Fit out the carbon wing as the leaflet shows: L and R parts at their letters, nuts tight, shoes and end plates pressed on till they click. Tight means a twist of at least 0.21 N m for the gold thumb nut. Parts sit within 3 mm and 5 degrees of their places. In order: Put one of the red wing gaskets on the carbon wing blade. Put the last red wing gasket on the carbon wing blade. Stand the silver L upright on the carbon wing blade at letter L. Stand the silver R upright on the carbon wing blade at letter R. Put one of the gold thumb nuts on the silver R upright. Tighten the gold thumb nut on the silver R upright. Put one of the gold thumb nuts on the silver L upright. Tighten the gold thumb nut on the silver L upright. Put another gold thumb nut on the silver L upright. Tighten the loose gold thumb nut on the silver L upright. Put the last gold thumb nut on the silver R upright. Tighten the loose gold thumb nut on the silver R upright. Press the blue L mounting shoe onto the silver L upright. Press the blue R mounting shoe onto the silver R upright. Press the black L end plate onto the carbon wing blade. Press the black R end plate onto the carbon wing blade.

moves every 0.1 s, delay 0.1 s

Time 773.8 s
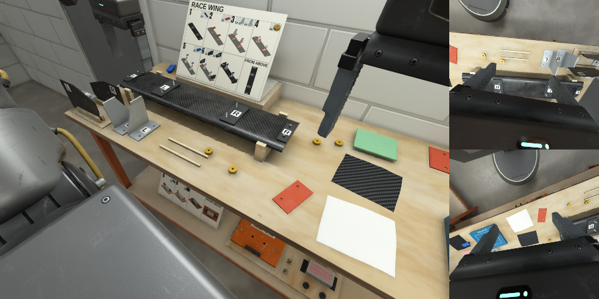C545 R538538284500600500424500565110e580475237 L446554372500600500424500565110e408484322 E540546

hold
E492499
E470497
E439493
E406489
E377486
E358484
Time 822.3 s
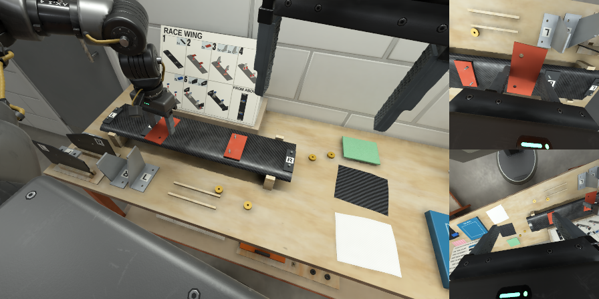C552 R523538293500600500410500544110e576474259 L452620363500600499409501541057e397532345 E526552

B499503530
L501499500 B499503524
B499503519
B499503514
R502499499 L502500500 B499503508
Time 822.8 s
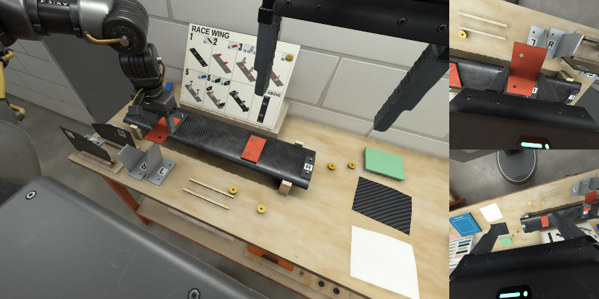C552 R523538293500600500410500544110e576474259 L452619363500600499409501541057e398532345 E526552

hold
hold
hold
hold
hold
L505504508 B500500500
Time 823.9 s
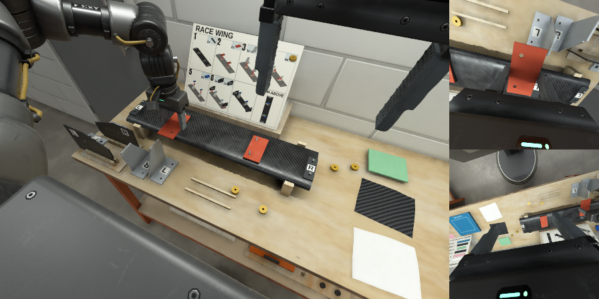C552 R523537293500600500410500544110e576473259 L461627376500600499409501541057e410536352 E526552

L524520537
L522519535
L518516528
L513511520
L507505511
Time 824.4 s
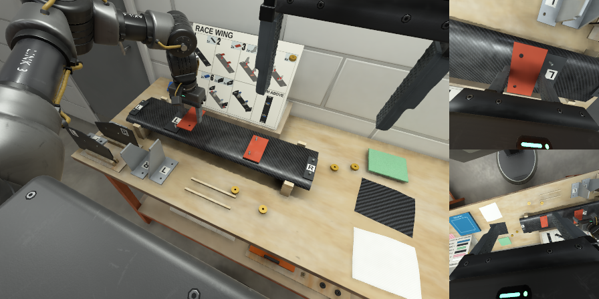C552 R523537293500600500410500544110e576473259 L471635391500600499409500542057e427540357 E526552

hold
L500499500500500500500
hold
hold
hold
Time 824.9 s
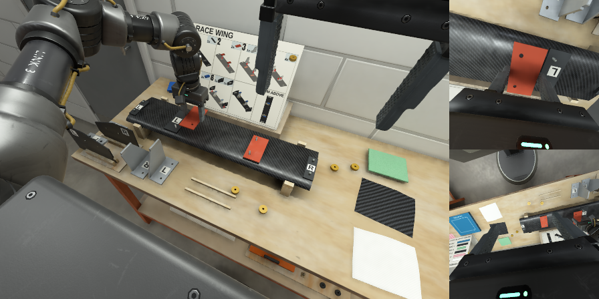C552 R523537293500600500410500544110e576473259 L471636393500600499409500542057e428541358 E526552

hold
hold
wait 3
L499500500
hold
hold
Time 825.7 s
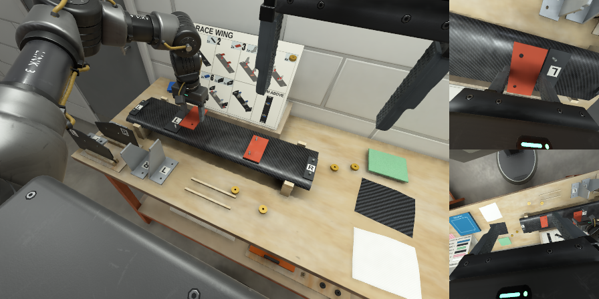C552 R523537293500600500410500544110e576473259 L471636393500600499409500542057e428541358 E526552

hold
L492502504
L483505509
L473508513500501500500
L469509516
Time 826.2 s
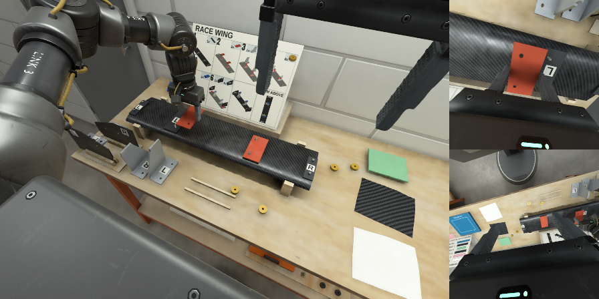C552 R523537293500600500410500544110e576473259 L465637396500600499410500543057e425542357 E526552

L467510516e489504498
L470509515e491506499
Re500500501 L480509510e494509499
L490509505e495510500
L497507501e498508500
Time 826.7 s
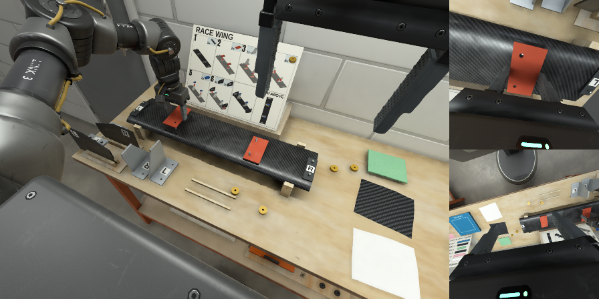C552 R523538293500600500410500544110e577474259 L453643401500600499410500543057e422547357 E526552

hold
hold
hold
L500500499
L500502500
L500504500
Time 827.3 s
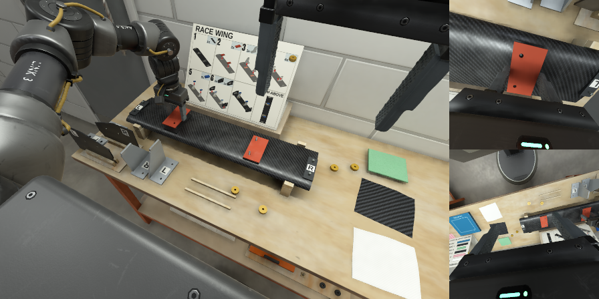C552 R523537293500600500410500544110e576474259 L453643402500600499410500543057e421547357 E526552

L500506499
L500506499
L500507499
L500506500
L500506500
